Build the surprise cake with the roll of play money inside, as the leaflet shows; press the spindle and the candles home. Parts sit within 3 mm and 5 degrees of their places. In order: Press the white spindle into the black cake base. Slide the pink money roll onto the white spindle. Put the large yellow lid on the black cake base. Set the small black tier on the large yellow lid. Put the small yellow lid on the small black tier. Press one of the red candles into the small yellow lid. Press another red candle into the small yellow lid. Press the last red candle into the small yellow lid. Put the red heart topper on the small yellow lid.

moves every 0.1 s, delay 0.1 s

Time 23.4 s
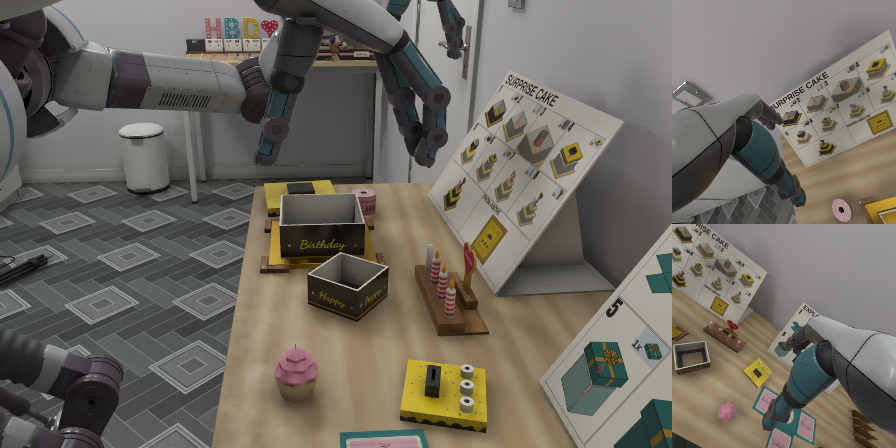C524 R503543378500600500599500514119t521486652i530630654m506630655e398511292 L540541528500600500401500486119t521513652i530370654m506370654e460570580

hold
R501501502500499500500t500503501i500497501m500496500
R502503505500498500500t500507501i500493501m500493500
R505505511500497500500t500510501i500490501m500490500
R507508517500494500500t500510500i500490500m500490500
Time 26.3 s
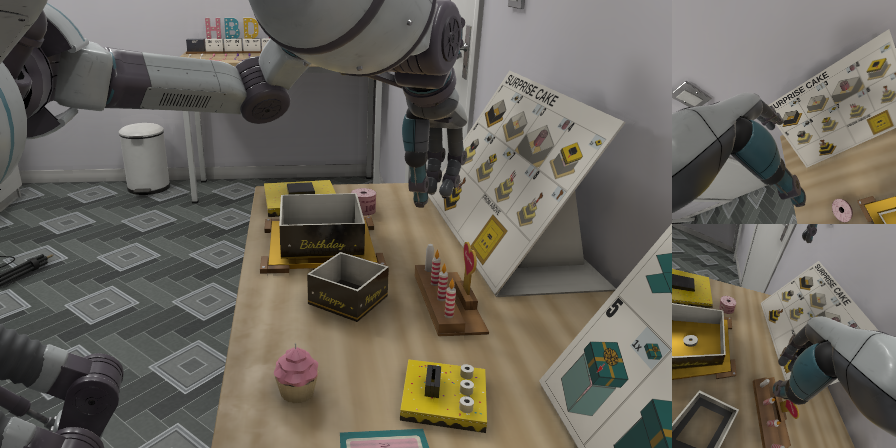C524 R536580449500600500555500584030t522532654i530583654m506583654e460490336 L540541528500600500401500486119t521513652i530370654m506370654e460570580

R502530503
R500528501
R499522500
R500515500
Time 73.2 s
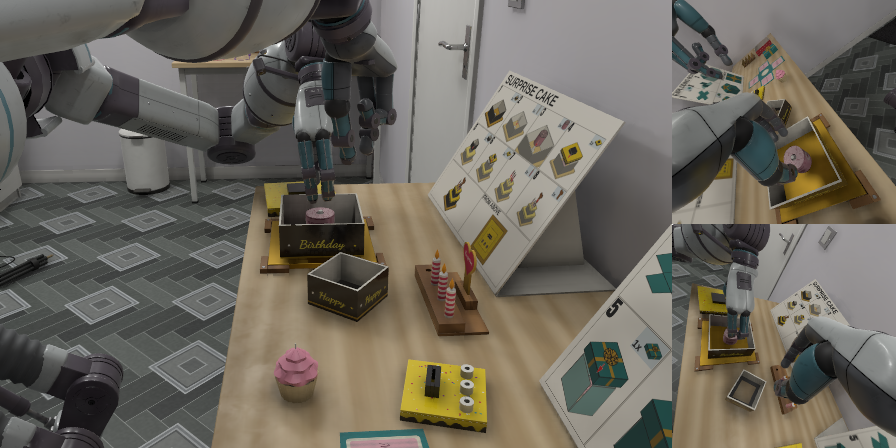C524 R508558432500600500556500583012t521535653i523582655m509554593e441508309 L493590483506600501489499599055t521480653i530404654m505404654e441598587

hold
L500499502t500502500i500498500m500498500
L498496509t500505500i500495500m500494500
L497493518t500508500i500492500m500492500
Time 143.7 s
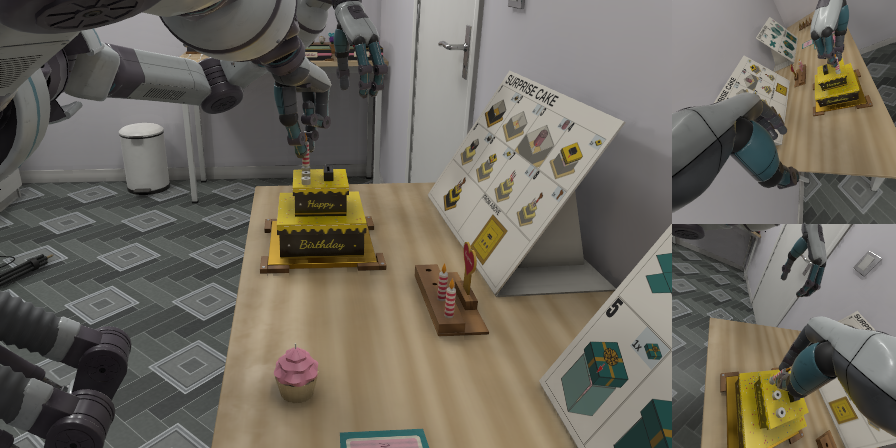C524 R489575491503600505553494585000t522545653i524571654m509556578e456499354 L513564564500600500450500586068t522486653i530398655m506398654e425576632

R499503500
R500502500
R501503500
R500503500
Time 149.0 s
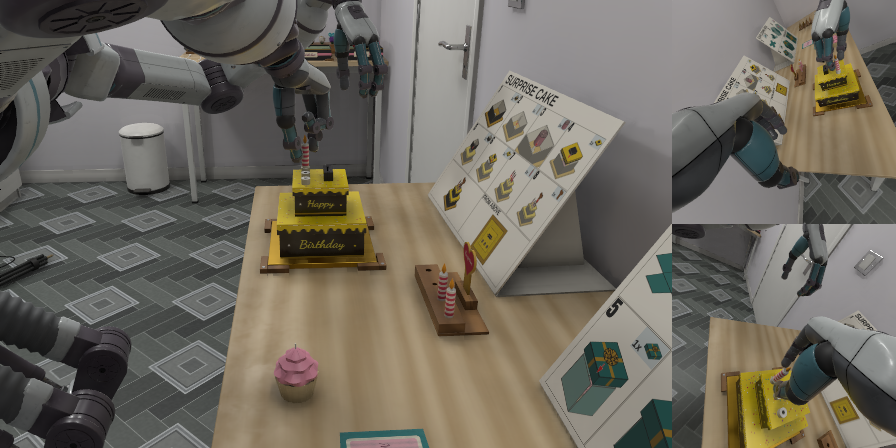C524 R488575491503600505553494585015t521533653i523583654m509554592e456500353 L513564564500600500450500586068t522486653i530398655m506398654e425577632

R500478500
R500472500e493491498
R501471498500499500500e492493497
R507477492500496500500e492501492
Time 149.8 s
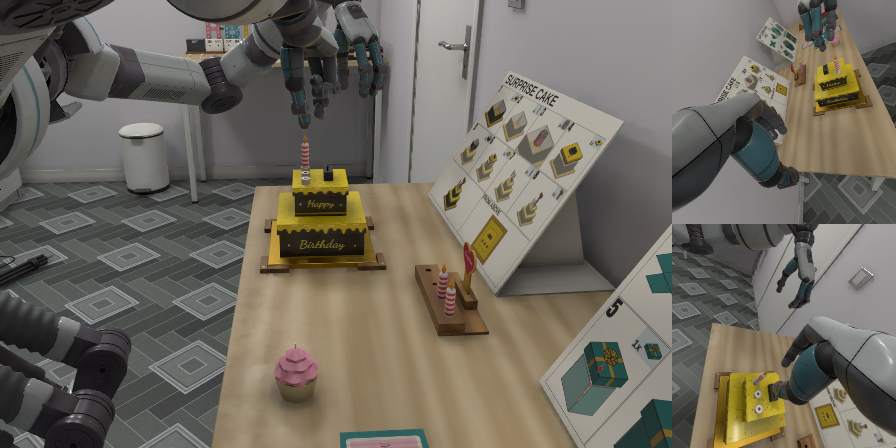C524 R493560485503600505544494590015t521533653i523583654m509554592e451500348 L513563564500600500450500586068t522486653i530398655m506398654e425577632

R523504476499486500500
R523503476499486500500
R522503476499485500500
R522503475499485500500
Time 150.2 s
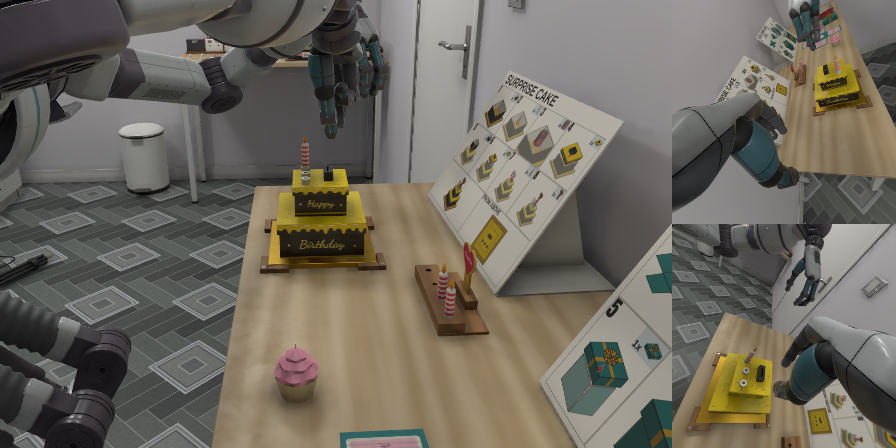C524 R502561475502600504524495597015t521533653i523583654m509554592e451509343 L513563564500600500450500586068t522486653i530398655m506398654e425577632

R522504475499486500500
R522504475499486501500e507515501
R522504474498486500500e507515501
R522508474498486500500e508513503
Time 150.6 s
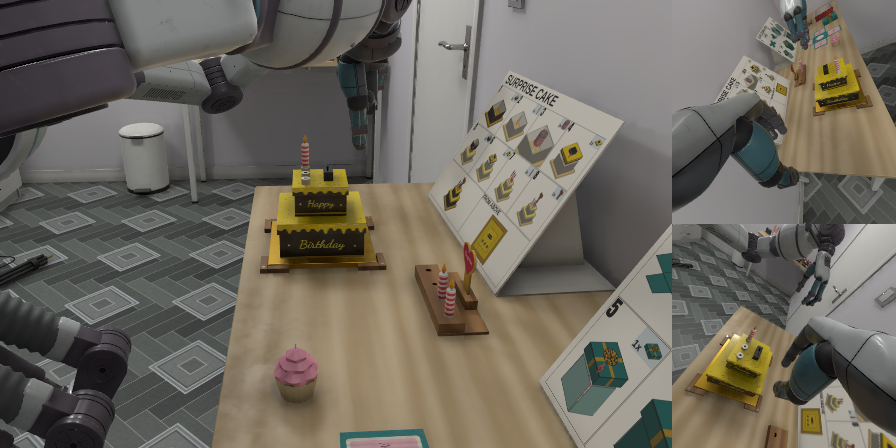C524 R511563464501600504503496600015t521533653i523583654m509554592e452515342 L513563564500600500450500586068t522486653i530398655m506398654e425576632

R521510475498486500500e508510504
R520512475498487500500e508508505
R520512475498487500500
R520512476498487500500
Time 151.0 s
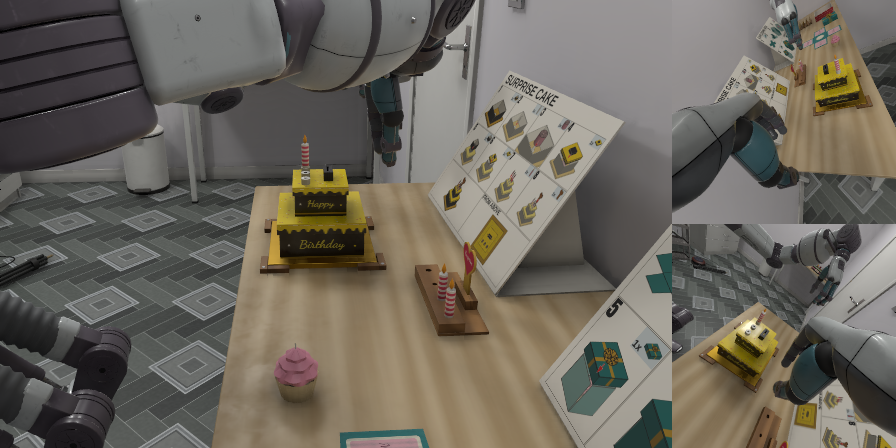C524 R520566453501600503483497598015t521533653i523583654m509554592e455521343 L513563564500600500450500586068t522486653i530398655m506398654e425576632

R520512476499487500500
R519513476498487500500
R519512475498486500500
R519512476498486500500
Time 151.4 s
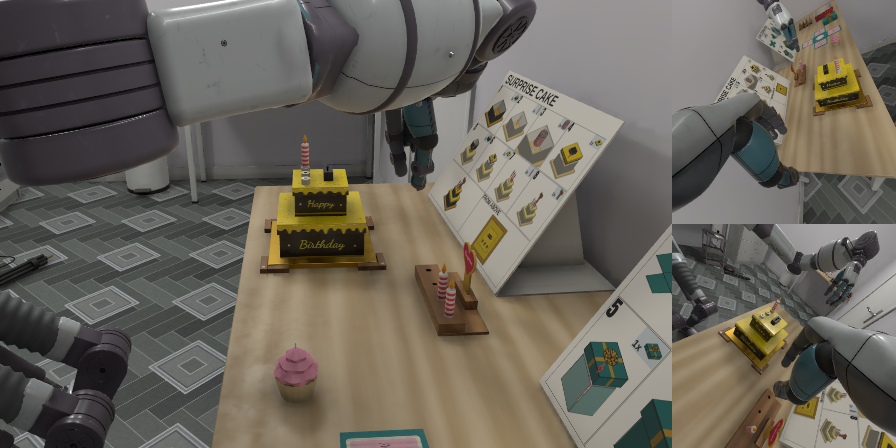C524 R528572442501600502464498593015t521533653i523583654m509554592e458523345 L513563564500600500450500586068t522486653i530398655m506398654e425577632

R520512476498487500500
R518515477498488500500
R516517480498489500500
R510523488498493500500
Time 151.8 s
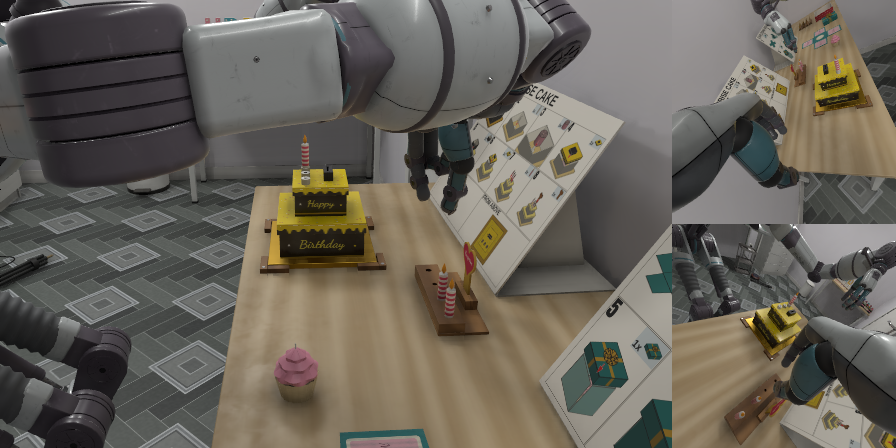C524 R536577432500600502447499585015t521533653i523583654m509554592e463526350 L513563564500600500450500586068t522486653i530398655m506398654e425577632

R505529495
R501530499
R500526500
R500518500e502510500
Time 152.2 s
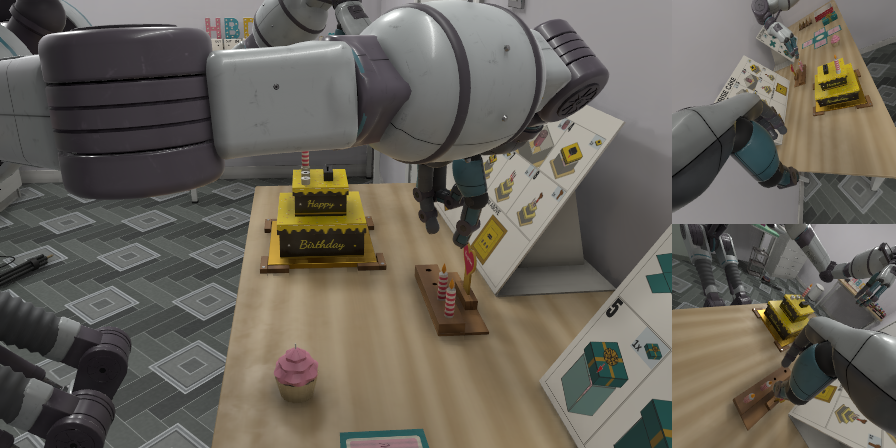C524 R539588429500600500442500581015t521533653i523583654m509554592e465529351 L513564564500600500450500586068t522486653i530398655m506398654e425577632

R500511500
R500505500
hold
hold
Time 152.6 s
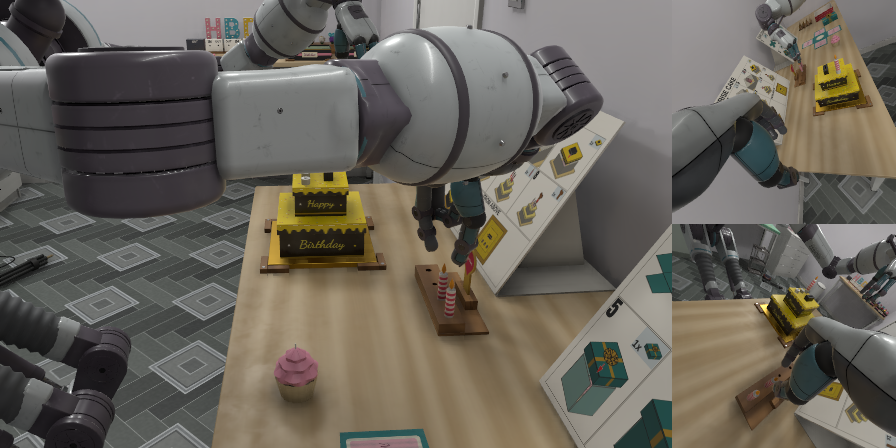C524 R539593429500600500442500581015t521533653i523583654m509554592e465532351 L513564564500600500450500586068t522486653i530398655m506398654e425576632

R500501500
R500504500
R500507500
R501509500
R501511500
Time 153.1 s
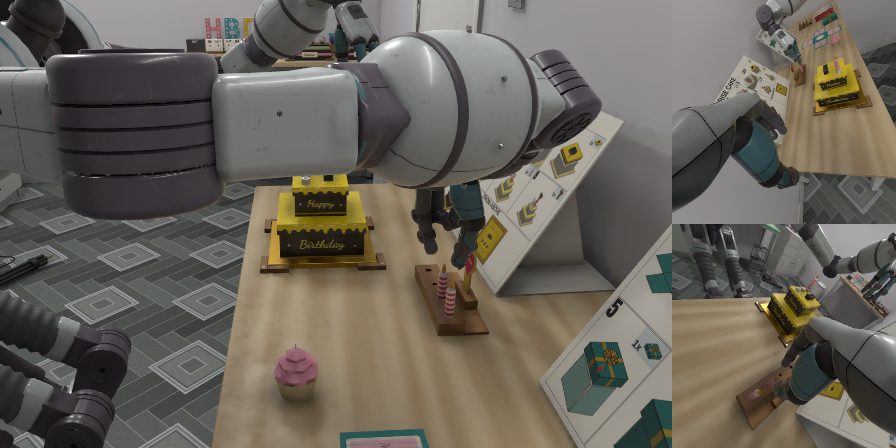C524 R539595429500600500442500581015t521533653i523583654m509554592e465533351 L513563564500600500450500586068t522486653i530398655m506398654e425576632

R500512500
R500513501
R500513501
R500512500
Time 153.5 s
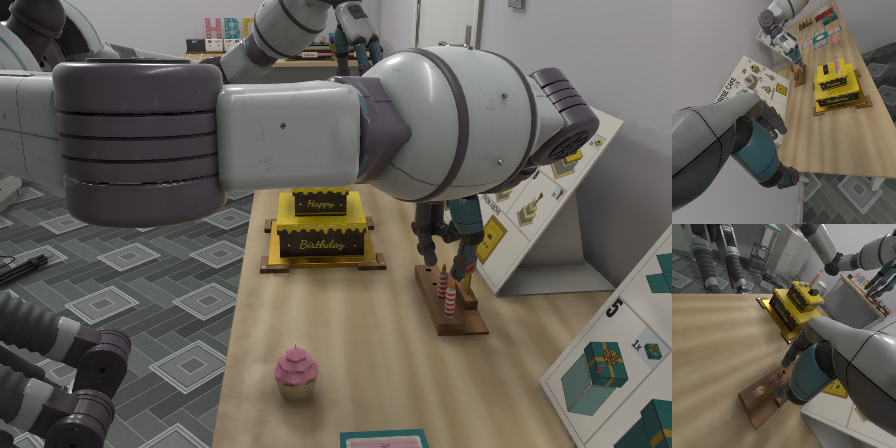C524 R539600429500600500442500581015t521533653i523583654m509554592e466534351 L513563564500600500450500586068t522486653i530398655m506398654e425576632

R500510500
R500507500
R500505500
hold
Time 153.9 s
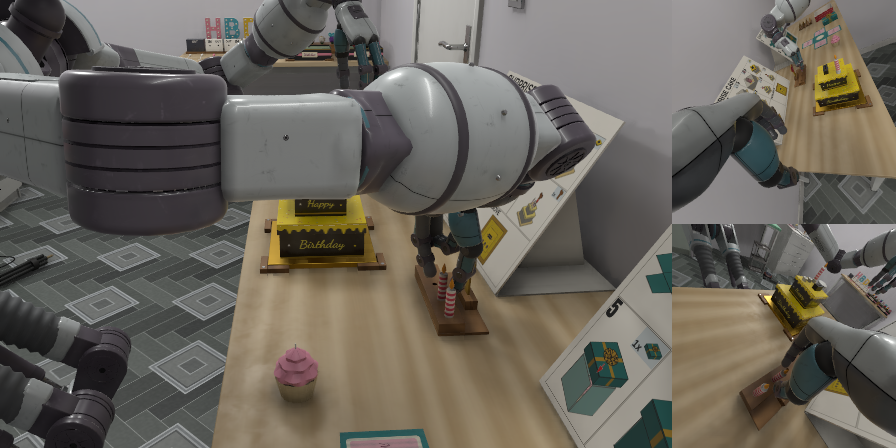C524 R539604429500600500442500581015t521533653i523583654m509554592e466536351 L513563564500600500450500586068t522486653i530398655m506398654e425576632

hold
hold
Rt500503500i500498500
Rt500504500i500497500
Rt500504500i500496500
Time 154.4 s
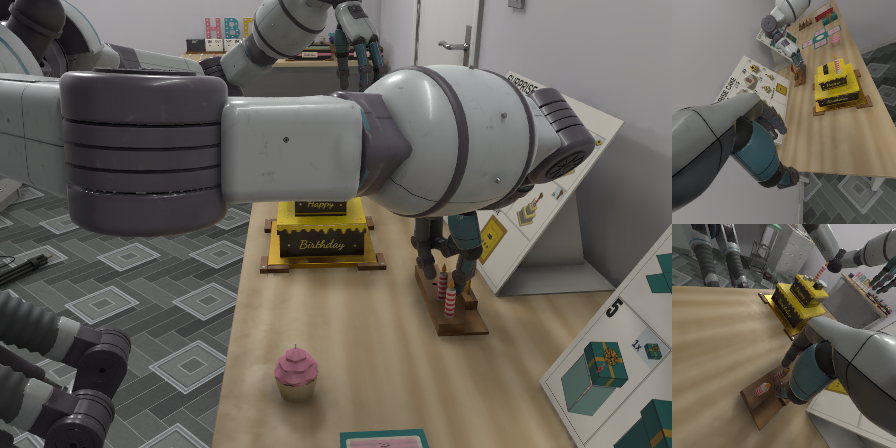C524 R539605429500600500442500581013t521534653i523582654m509554592e466536351 L513563564500600500450500586068t522486653i530398655m506398654e425576632

Rt500504500i500496500
Rt500503500i501496500
Rt500503500i501496500
Rt500503500i501496500
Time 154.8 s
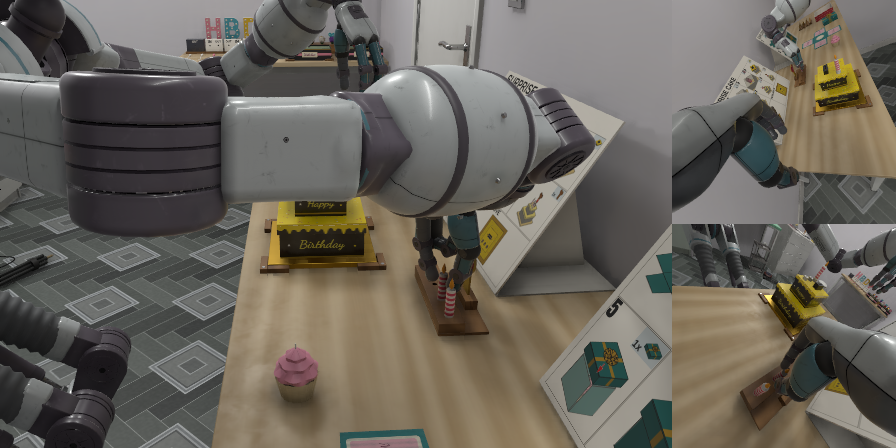C524 R539605429500600500442500581006t522539653i524577655m509554593e466536351 L513564564500600500450500586068t522486653i530398655m506398654e425576632

Rt500504500i500496500
Rt500504500i500496500
Rt500504500i500496500
Rt500499500i500500501
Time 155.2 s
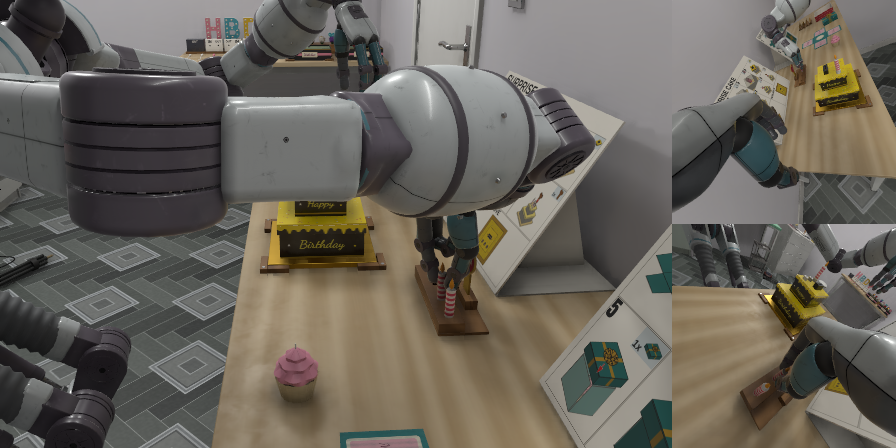C524 R539605429500600500442500581001t522543653i524573655m509554593e466536351 L513563564500600500450500586068t522486653i530398655m506398654e425576632

Rt500505498i501495498m500500499
Rt501511496i502489496m500500496
Rt501516495i502485494
Ri502486495m500500496
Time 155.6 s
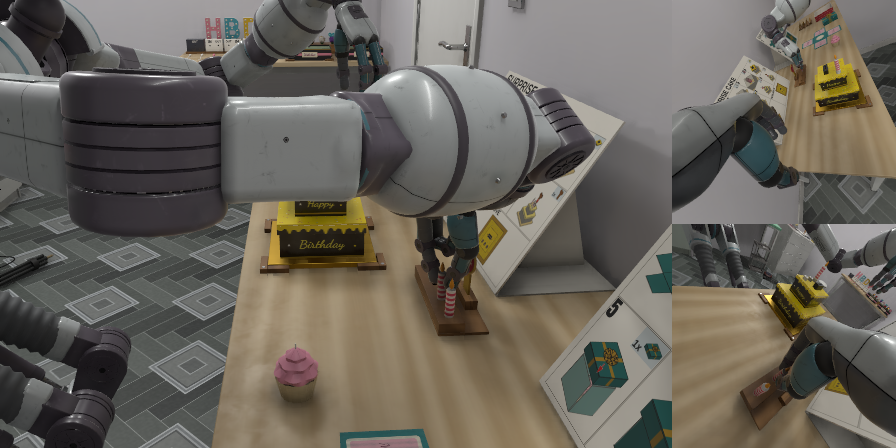C524 R539605429500600500442500581000t521544652i524571654m509554590e466536351 L513564564500600500450500586068t522486653i530398655m506398654e425576632

Rm500500496
Rt502514496m500500496
Rt503514496m500500496
hold
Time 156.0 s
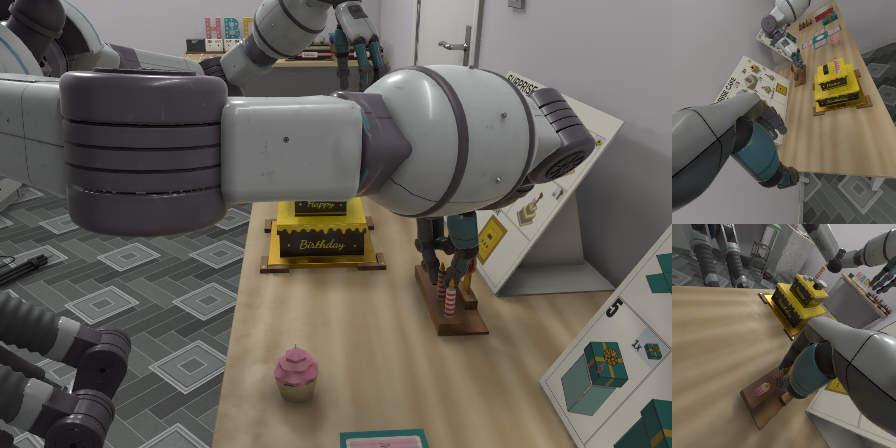C524 R539605429500600500442500581000t521545652i524571654m509554585e466536351 L513563564500600500450500586068t522486653i530398655m506398654e425576632

Rm500500496
R500498500
R500496500m500501497
R500493500
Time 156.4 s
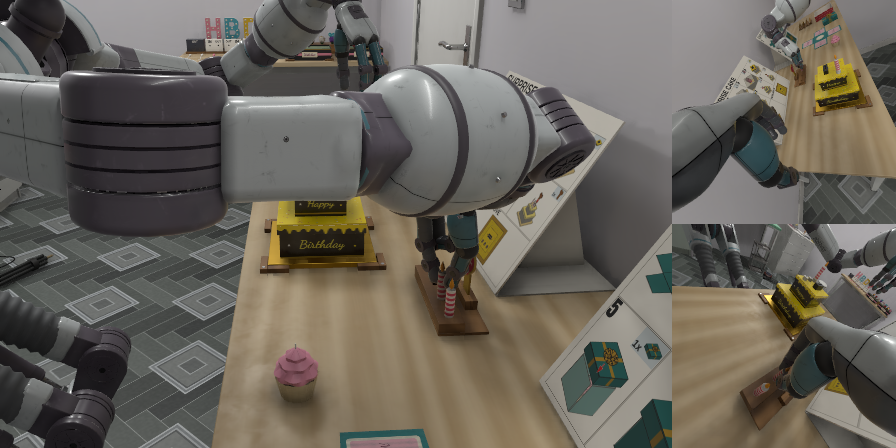C524 R539604429500600500442500581000t521545653i524571654m509555581e466536351 L513564564500600500450500586068t522486653i530398655m506398654e425576632

R500492500
R501490500
R501491500
R500491500
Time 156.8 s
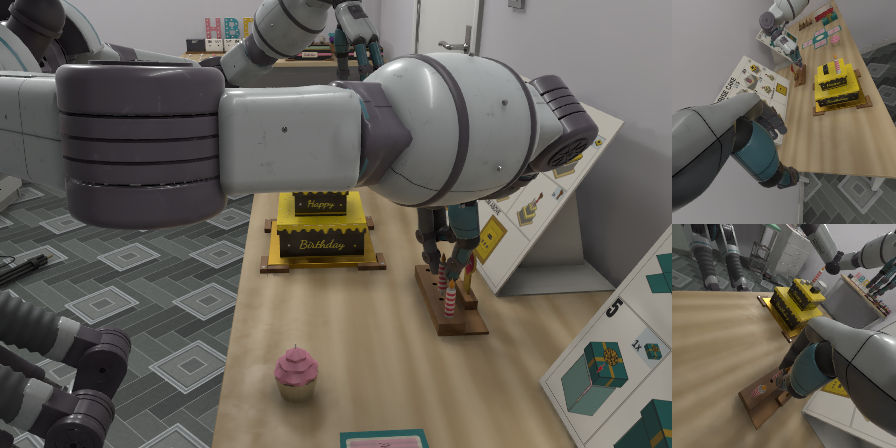C524 R539600429500600500442500581000t521545653i524571654m509556580e466534351 L513563564500600500450500586068t522486653i530398655m506398654e425576632

R500489500
R500482500
R499477501
R497474503500502500500
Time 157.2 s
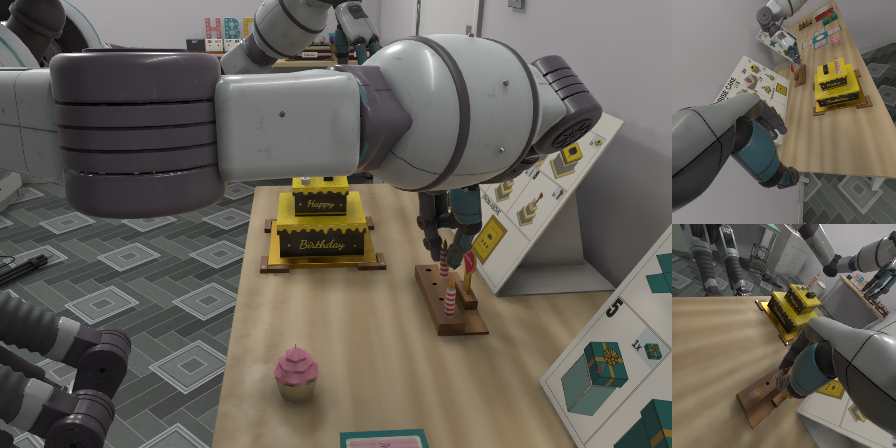C524 R539594429500600500442500581000t521545653i524571654m509556580e466532351 L513564564500600500450500586068t522486653i530398655m506398654e425576632

R494475507500507500500
R490479511500511500500
R486483514500514500500e487495487
R484484515500516500500e485497485
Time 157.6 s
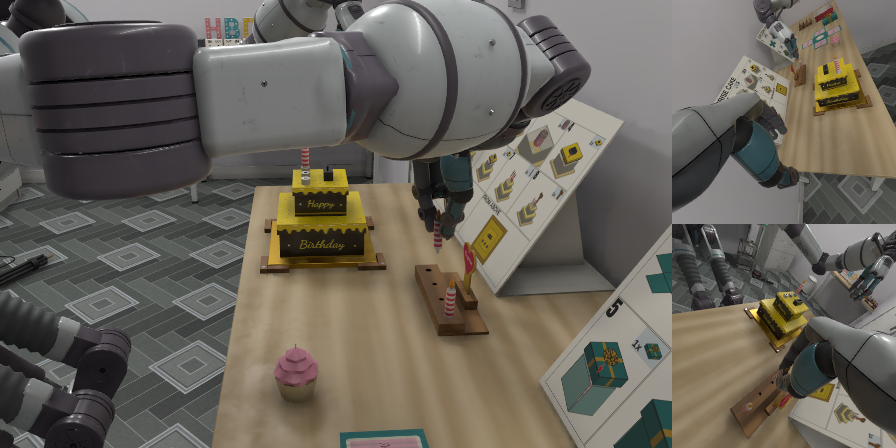C524 R536585432500600499451501587000t521545653i524571654m509556580e463528349 L513564564500600500450500586068t522486653i530398655m506398654e425576632

R484484515501516500500
R485483515501516500500
R485484515501516500500
R485484515501516500500
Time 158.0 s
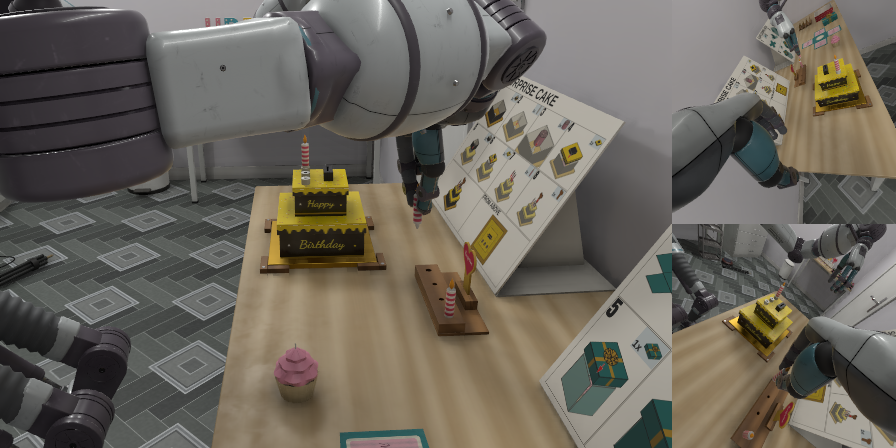C524 R530578439500600499473501596000t521545653i524571654m509556580e457526344 L513564564500600500450500586068t522486653i530398655m506398654e425576632

R485484516501516500500
R485484516501516500500t504514495m500500499
R485486516501516500500
R484489516501516500500
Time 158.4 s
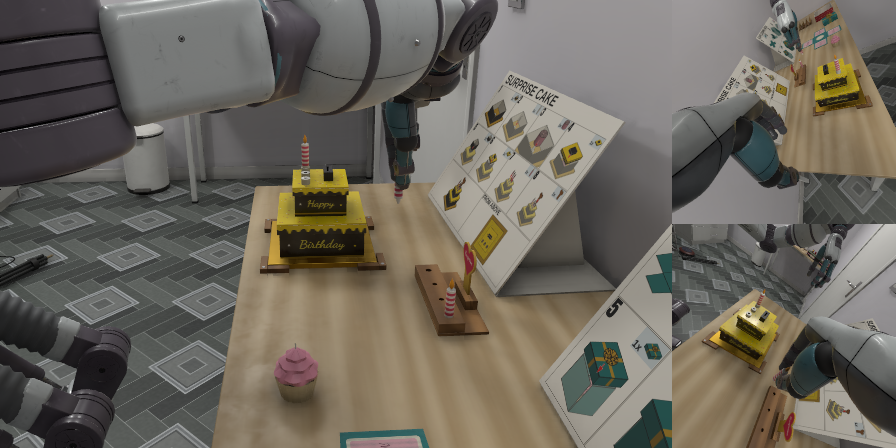C524 R523571446500600499497501600000t522545652i524571654m509556579e452522340 L513563564500600500450500586068t522486653i530398655m506398654e425576632

R483491517501516500500
R483494518501516500500
R483497519500515500500
R483498519500515499500e494494497
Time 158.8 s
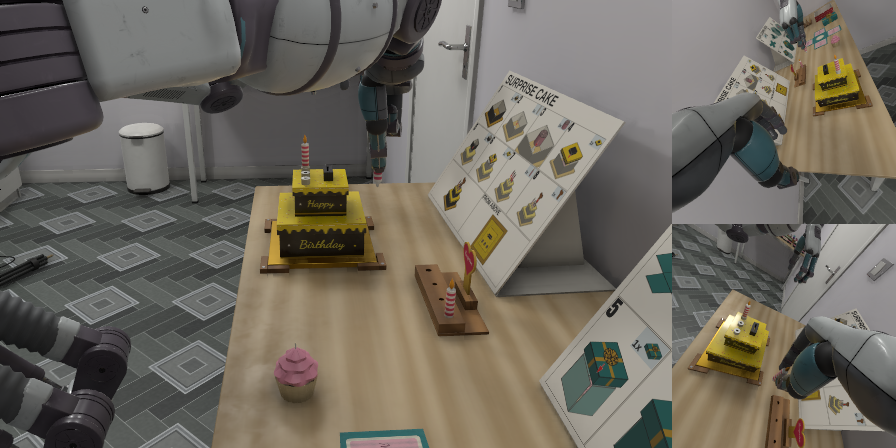C524 R516568453500600500520500598000t522545652i524571654m509556579e447518337 L513563564500600500450500586068t522486653i530398655m506398654e425576632

R483497518501516499500
R482497518501516500500
R482496518501516500500
R482498519500516500500
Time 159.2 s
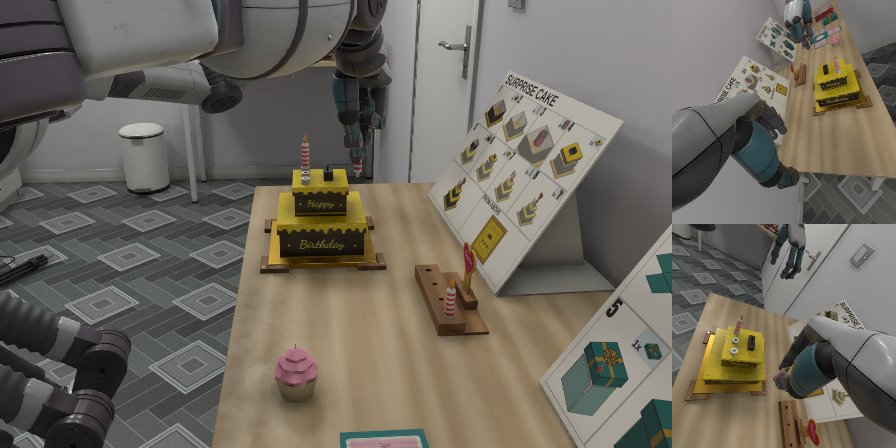C524 R509567461500600500542500591000t522545652i524571654m509556579e445514337 L513563564500600500450500587068t522486653i530398655m506398654e425576632

R483498519500516500500
R483498518500516500500
R482497518500516499500
R482497518500516499500
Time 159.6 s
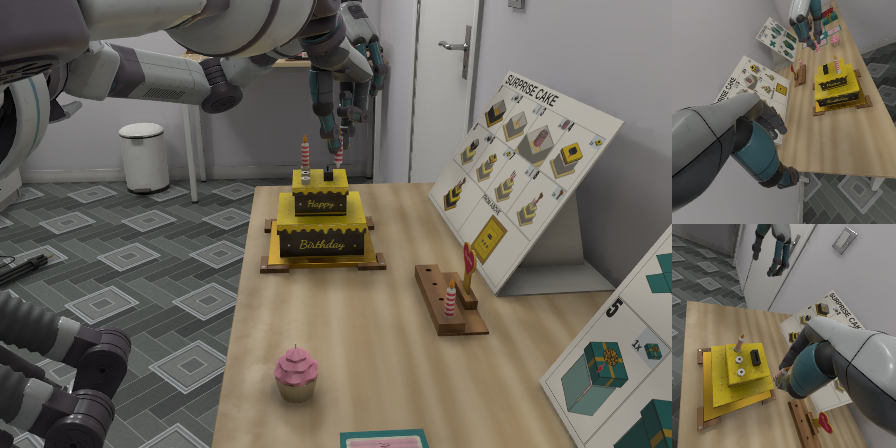C524 R502566469500600500562500578000t522545652i524571654m509556579e446507340 L513564564500600500450500586068t522486653i530398655m506398654e425576632

R482497519500515500500e508483515
R483498519500515500500
R483500520500513500500
R483501522500508500500
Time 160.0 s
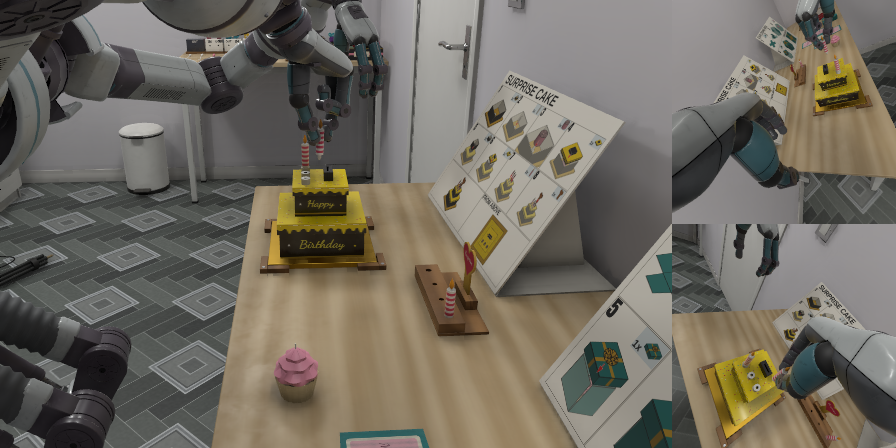C524 R495565476500600500578500563000t522545652i524571654m509556579e448499346 L513564564500600500450500586068t522486653i530398655m506398654e425577632

R485506519500504500500
R491512513
R496514506
R499512502
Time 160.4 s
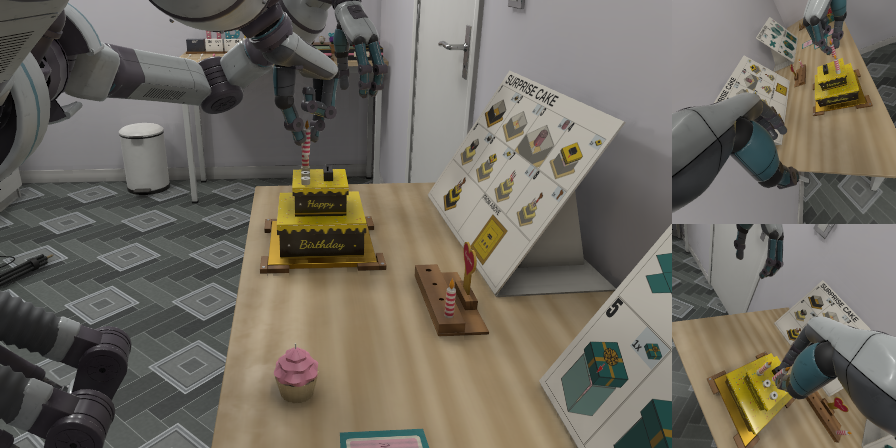C524 R490569484500600500581500558000t522545652i524571654m509556579e453493354 L513563564500600500450500586068t522486653i530398655m506398654e425576632

R499507500e504506500
R499503500
hold
hold
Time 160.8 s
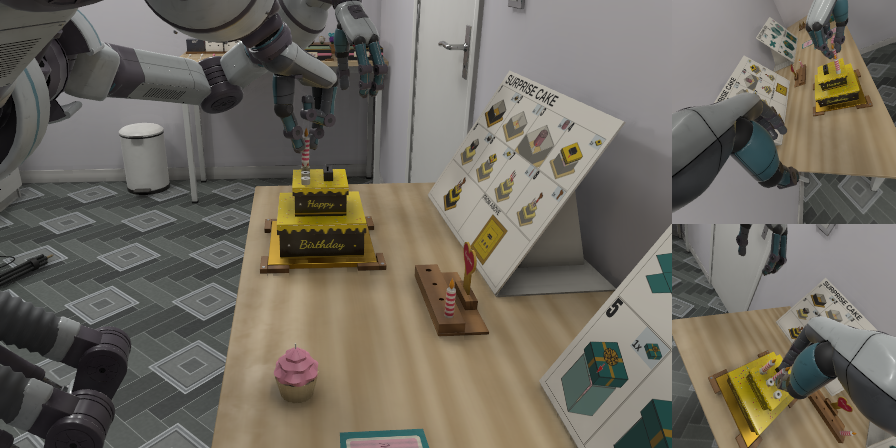C524 R489571484500600500581500558000t522545652i524571654m509556579e455495355 L513563564500600500450500586068t522486653i530398655m506398654e425576632

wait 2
R500501500
R500502500501500499500
R499502499501500498500
R499502498501500498500
